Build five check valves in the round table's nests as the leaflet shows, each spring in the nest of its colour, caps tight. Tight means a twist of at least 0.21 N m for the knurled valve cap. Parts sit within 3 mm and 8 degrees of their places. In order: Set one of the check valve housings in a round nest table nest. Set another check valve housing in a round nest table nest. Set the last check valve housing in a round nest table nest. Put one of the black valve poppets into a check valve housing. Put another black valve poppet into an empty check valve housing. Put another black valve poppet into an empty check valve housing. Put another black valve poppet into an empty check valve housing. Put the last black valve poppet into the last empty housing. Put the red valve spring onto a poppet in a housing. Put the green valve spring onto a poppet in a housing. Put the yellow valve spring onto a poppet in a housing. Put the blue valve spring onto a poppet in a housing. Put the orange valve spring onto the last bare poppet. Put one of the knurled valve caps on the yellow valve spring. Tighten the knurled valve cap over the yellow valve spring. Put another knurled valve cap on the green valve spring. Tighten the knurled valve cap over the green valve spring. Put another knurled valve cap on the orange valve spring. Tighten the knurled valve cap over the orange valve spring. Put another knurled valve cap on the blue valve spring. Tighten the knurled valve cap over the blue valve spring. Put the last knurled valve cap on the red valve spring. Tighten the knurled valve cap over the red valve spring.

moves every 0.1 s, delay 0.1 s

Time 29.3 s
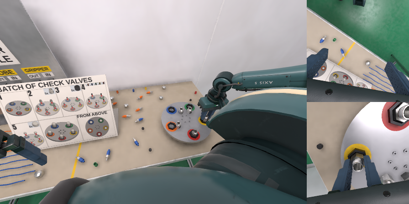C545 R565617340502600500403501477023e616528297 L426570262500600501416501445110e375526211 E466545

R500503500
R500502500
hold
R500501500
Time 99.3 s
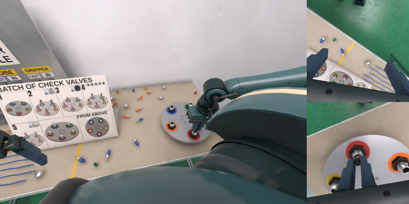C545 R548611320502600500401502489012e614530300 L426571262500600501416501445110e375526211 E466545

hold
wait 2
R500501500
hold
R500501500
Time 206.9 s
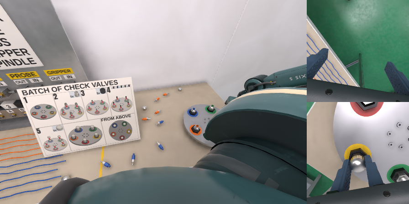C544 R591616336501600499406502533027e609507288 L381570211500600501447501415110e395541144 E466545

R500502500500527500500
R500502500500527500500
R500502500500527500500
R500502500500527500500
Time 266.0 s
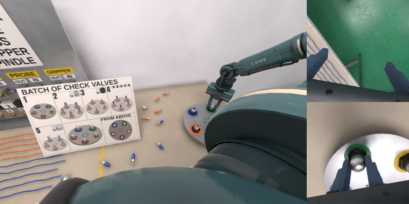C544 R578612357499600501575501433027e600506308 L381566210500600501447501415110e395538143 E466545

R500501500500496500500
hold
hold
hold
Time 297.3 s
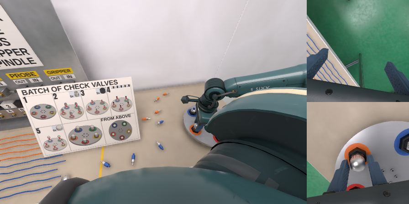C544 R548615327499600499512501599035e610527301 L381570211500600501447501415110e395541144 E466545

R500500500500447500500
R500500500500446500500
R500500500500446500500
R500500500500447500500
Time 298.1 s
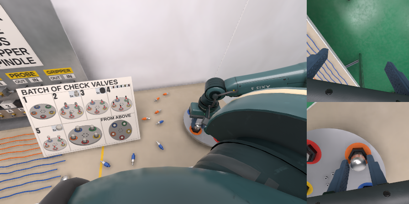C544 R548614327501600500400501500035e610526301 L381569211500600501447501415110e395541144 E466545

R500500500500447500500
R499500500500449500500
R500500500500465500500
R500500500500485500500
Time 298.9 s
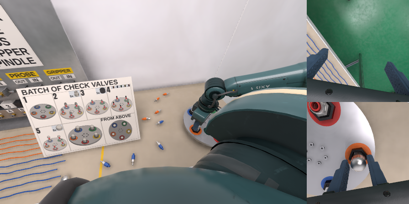C544 R548614327501600501432501427034e610526301 L381569211500600501447501415110e395541144 E466545

hold
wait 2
R500500500501501500494
hold
R500500500500500500500
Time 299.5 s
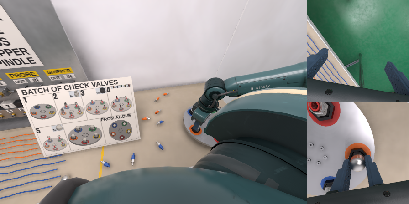C544 R548614327501600501432501427027e610526301 L381569211500600501447501415110e395541144 E466545

hold
hold
R500500500500501500500
R500501500500513500500
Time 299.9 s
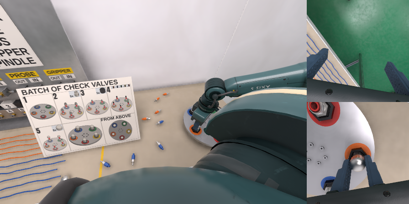C544 R548614327501600501432501427027e610526301 L381569211500600501447501415110e395541144 E466545

R500502500500528500500
R500502500500537500500
R500502500500539500500
R500502500500539500500
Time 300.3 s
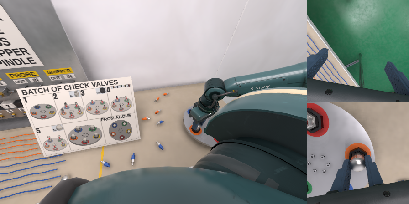C544 R548614327501600501415502448027e610526302 L381569211500600501447501415110e395541145 E466545

R500502500500539500500
R500502500500538500500
R500502500500538500500
R500502500500539501500
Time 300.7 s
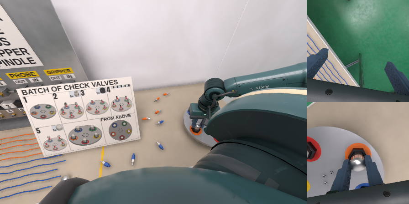C544 R548614327502600500400502510027e610526302 L381569211500600501447501415110e395541144 E466545

R500502500500540501500
R500502500500539500500
R500502500500539500500
R500502500500538500500
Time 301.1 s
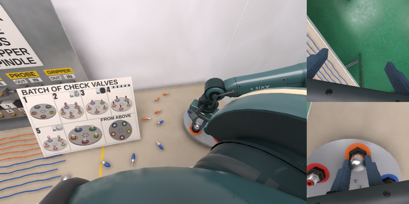C544 R548614327501600499423502563027e610526302 L381569211500600501447501415110e395541144 E466545

R500501500500538500500
R500502500500539500500
R500502500500539500500
R500502500500539500500
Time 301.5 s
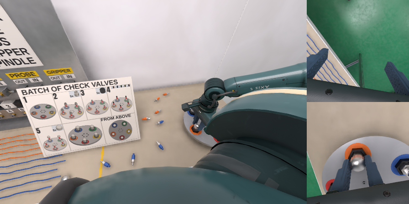C544 R548614327501600498470502595027e610526302 L381569211500600501447501415110e395541144 E466545

R500502500500538500500
R500501500500538500500
R500502500501539500500
R500502500501539500500
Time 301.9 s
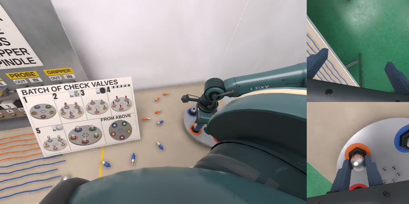C544 R548615327500600498526502597027e610527302 L381569211500600501447501415110e395541144 E466545

R500502500500539500500
R500501501500539500500
R500502501500539500500
R500502500500539500500
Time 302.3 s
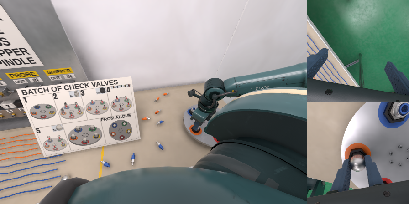C544 R548615327499600499575501566027e610527302 L381569211500600501447501415110e395541144 E466545

R500501500500538500500
R500502500500539500500
R500502500500538500500
R500501501500539500500
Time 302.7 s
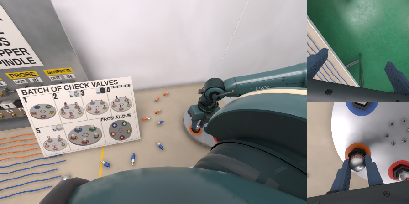C544 R548615327499600500599501514027e610527302 L381569211500600501447501415110e395541144 E466545

R500502501500538500500
R500502500501538500500
R500502500501538500500
R500501500500539500500
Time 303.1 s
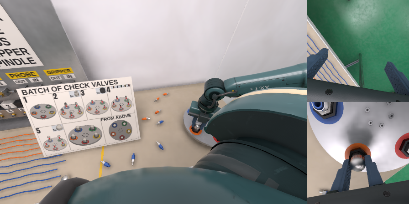C544 R549611325499600501590502457027e611523299 L381566210500600501447501415110e395538143 E466545

R500502501500539500500
R500502500500539500500
R501502500500539500500
R501501500500538500500
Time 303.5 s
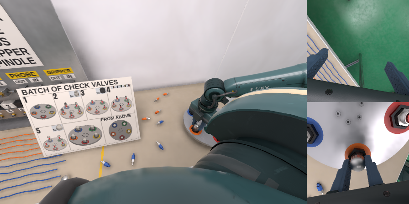C544 R548615327500600502559502419027e610527302 L381569211500600501447501415110e395541145 E466545

R500502500500537500500
R500502500500525500500
R500502500500510500500
R501502500500502500500
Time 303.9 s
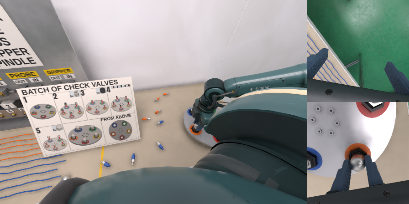C544 R548615327501600502505502400027e610527302 L381569211500600501447501415110e395541144 E466545

hold
R500500500
hold
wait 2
R500500500500500500515
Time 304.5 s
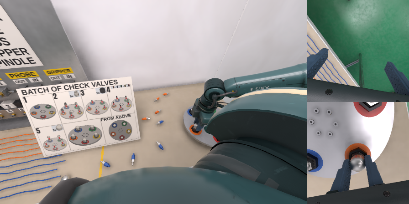C544 R548615327501600502503502400027e610527301 L381569211500600501447501415110e395541144 E466545

R500500500500500500508
hold
hold
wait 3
R500500500500486500500
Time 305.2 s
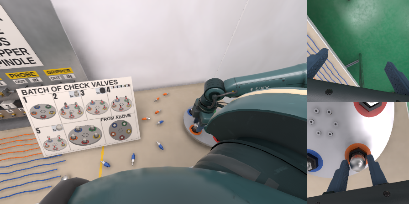C544 R548615327501600502503502400035e610527301 L381569211500600501447501415110e395541144 E466545

R500500500500465500500
R501500500500452500500
R501500500500448500500
R500500501500447500500
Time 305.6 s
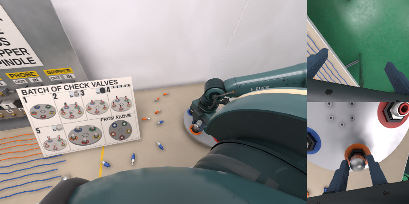C544 R548615327500600502554502416035e610526301 L381569211500600501447501415110e395541144 E466545

R500500500500448500500
R500500500500449500500
R500500500500448500500
R500500500500448500500
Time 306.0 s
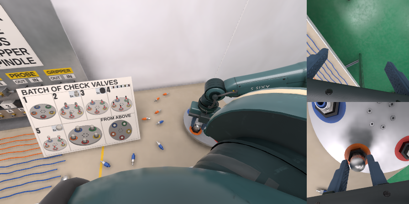C544 R548615327499600501597502478035e609525302 L381569211500600501447501415110e395541144 E466545

R500500500500447500500e501502499
R500500500500447500500
R500500500500447500500
R500500500500448500500
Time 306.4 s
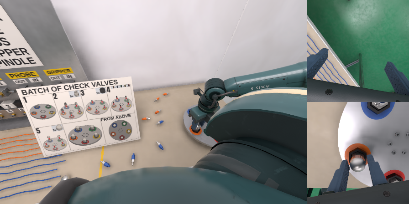C544 R548615327498600500584502554035e609525302 L381569211500600501447501415110e395541144 E466545

R500500500500448500500
R500500500500447500500
R500500500500448500500
R500500500500448500500
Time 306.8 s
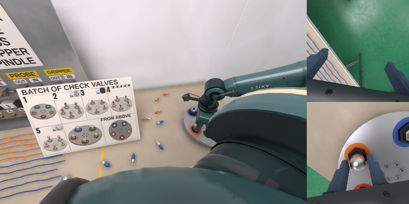C544 R548615327499600499521501598035e609524302 L381569211500600501447501415110e395541144 E466545

R500500500500448500500
R500500500500447500500
R500500500500447500500
R500500500500448500500e501502499
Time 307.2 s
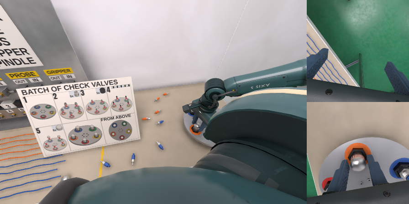C544 R548615327501600499446501584035e608523303 L381569211500600501447501415110e395541144 E466545

R500500500500448500500
R499500500500447500500
R500500500500448500500
R500500500500448500500
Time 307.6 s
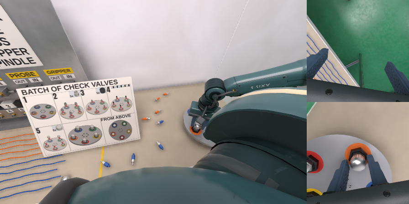C544 R548615327501600500402501521035e608523303 L381569211500600501447501415110e395541144 E466545

R500500500500448499500
R500500500500447500500
R500500500500447500500
R500500501500462500500
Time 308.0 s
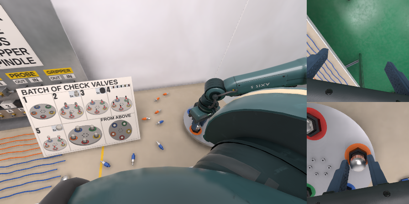C544 R548615327501600501416501446035e608522303 L381569211500600501447501415110e395541144 E466545

R500500500500483500500
hold
hold
R500500500500500500488
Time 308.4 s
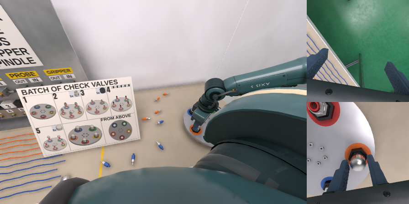C544 R548615327501600501432501427035e608522303 L381569211500600501447501415110e395541144 E466545

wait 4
R500500500500500500494
hold
hold
R500500500500504500500
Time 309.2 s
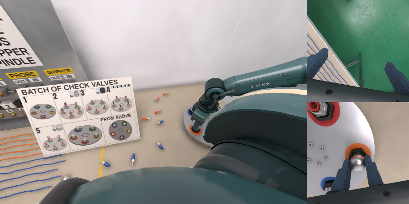C544 R548615327501600501432501427027e608522303 L381569211500600501447501415110e395541144 E466545

R500501500500518500500
R500502500500531500500
R500502500500537500500
R500502500500539500500
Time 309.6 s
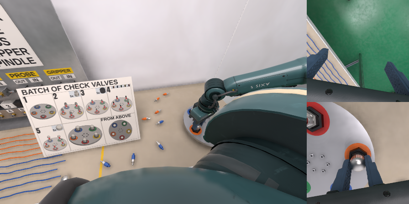C544 R548615327501600501413502451027e608522303 L381569211500600501447501415110e395541145 E466545

R500502500500540500500
R500502500500539500500
R500502500500538500500
R500502500500539500500
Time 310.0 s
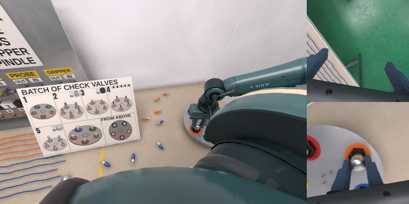C544 R548615327502600500400502507027e608522303 L381569211500600501447501415110e395541144 E466545

R500502500500539501500
R500502500500539501500
R500502500500539500500
R500502500500539500500
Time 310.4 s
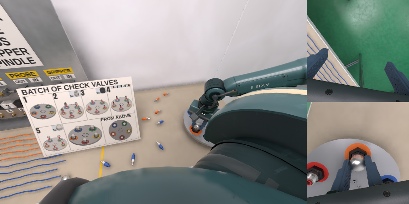C544 R548615327501600499416501555027e608522303 L381569211500600501447501415110e395541145 E466545

R500502500500539500500
R500502500500539501500
R500502500500539501500
R500502500500539500500
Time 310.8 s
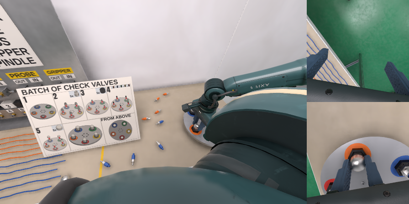C544 R548615327500600499466501594027e608523303 L381569211500600501447501415110e395541144 E466545

R500501500500539500500
R500502501500539500500
R500502501500539500500
R500502501500538500500
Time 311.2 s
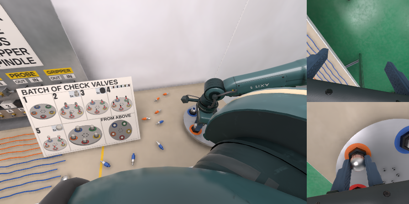C544 R548615327500600498517502599027e608523303 L381569211500600501447501415110e395541144 E466545

R500501501501539500500
R500502501501539500500
R500502501500539500500
R500502501500539500500
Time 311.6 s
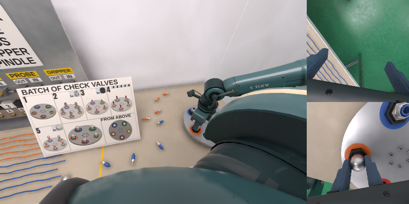C544 R548615327499600499568501573027e608524303 L381569211500600501447501415110e395541145 E466545

R500501501501538500500
R500502501501538500500
R500502501500539500500
R500501501500539500500
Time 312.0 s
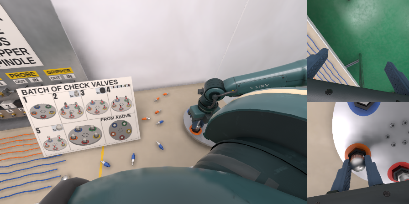C544 R548615327498600500597501525027e609524303 L381569211500600501447501415110e395541145 E466545

R500502501500538500500
R500502501501538500500
R500501501500539500500
R500501501500539500500
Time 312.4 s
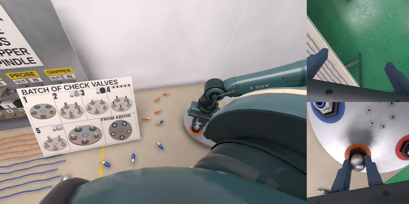C544 R549611325499600501591502460027e609521300 L381566210500600501447501415110e395538143 E466545

R500502501500538500500
R500502501500539500500
R500502501500538500500
R500502501500538500500
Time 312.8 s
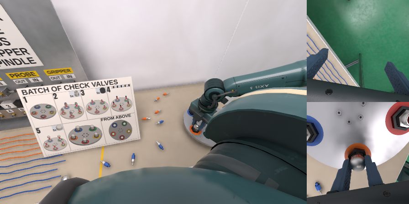C544 R549611325499600501554501416027e610521300 L381566210500600501447501415110e395538143 E466545

R500502500500538500500
R501501500500535500500
R501501500500521500500
R500501500500507500500
